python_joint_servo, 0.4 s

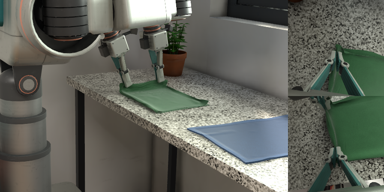R joints 95 -10 -100 96 -142 103 -105, 452 134 38, 38 1 -93, 2 -100 0, 3. L joints 73 28 -70 99 104 -121 107, 596 142 38, 21 0 -98, 2 -100 0, 3. Torso joints 274. Camera -355 -1319 443, 50 82 -26, 86 -51 3
right.servo_j([1.662, -0.173, -1.742, 1.679, -2.477, 1.802, -1.831])
right.gripper.move(0.003)
left.servo_j([1.278, 0.483, -1.224, 1.722, 1.824, -2.105, 1.861])
left.gripper.move(0.003)
torso.move(0.274)

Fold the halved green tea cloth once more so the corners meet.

right.servo_j([1.797, 0.015, -1.640, 1.878, -2.380, 1.882, -1.899])
right.gripper.move(0.000)
left.servo_j([1.478, 0.331, -1.279, 1.622, 2.016, -2.190, 2.016])
left.gripper.move(0.000)
